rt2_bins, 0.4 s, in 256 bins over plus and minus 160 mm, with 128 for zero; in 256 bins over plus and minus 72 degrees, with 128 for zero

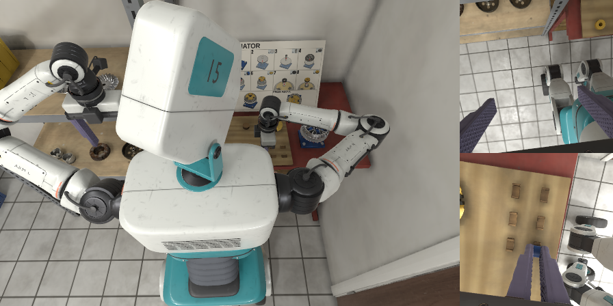R 353 -206 45, 0 0 -100, -100 3 0, 11. L 231 240 331, 0 0 -100, 0 -100 0, 128. Base. Camera -215 -67 912, 55 0 -83, -4 -100 -2

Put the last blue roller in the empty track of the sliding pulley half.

0 144 96 172 128 128 98 255 128 128 128 128 128 128 0 128 128 128
